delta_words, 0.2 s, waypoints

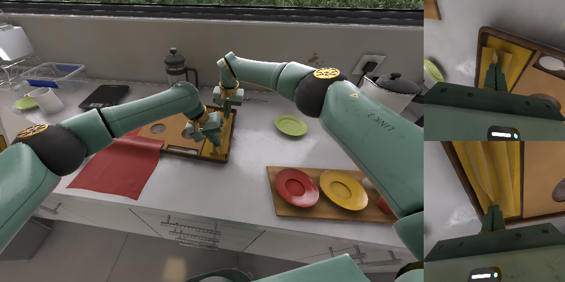R 65 422 536, 2 99 11, -98 0 21, 2. L 18 422 372, 43 90 2, -89 42 19, 1. Base. Head -12 48. Camera 455, 0 74 67, 100 0 0

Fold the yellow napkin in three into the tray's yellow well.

R right 0 tipnear 1 open 6 L right 1 tipleft 1 open 15 B500500500 E501500
